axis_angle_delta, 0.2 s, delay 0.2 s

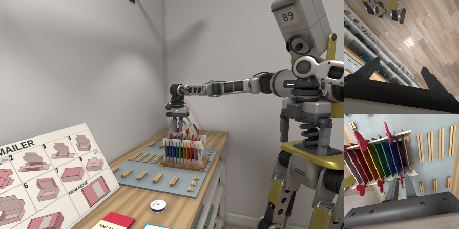R 499 -344 170, 0 -1 -100, 81 -59 0, 18. L 320 240 252, 0 0 -100, 0 100 0, 110. Base. Camera 807 680 441, -26 -95 -17, -96 27 -2

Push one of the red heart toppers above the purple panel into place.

right position: 0.0 0.0 1.8
base: 0.0 0.0 0.0
